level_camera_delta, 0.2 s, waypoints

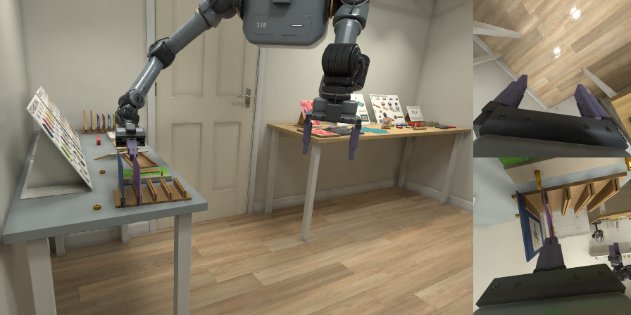R -318 281 972, 36 43 -83, 91 1 41, 1. L 229 170 717, 0 100 0, 95 0 -31, 94. Base. Camera 397, 2 27 96, 100 -6 0

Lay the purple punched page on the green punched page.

R500498501500501499499 L500500500 B500500500
